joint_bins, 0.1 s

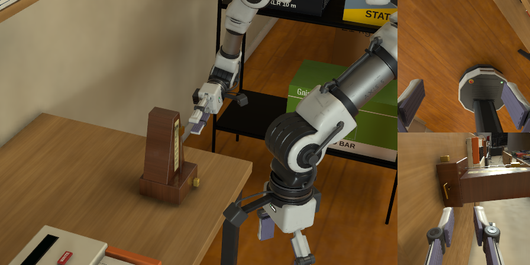R joints 80 48 70 87 -85 106, 508 -479 851, 70 68 -22, 21 11 97, 26. L joints 121 0 68 0 -52 0, 680 247 1049, 0 0 -100, 0 -100 0, 96. Torso joints 759. Camera 1130 904 1766, -35 -77 -53, -92 40 2

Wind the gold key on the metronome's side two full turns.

129 129 129 127 128 128 70 128 128 128 128 128 128 255 128
